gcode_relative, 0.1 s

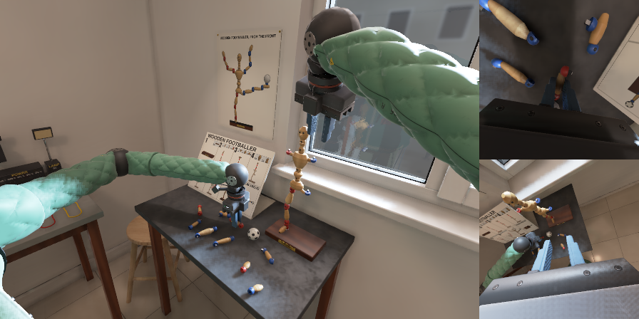R 726 -176 475, 39 16 -91, -8 -97 -21, 29. L 762 116 37, 4 0 -100, 99 15 4, 14. Camera 216 -413 630, 66 64 -39, 70 -72 2

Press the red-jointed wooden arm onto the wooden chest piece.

T1 G91 G1 X0.0 Y0.1 Z0.0
T2 G91 G1 X7.3 Y-0.8 Z12.4 A0.1 B-3.5 C-0.2 S0.0
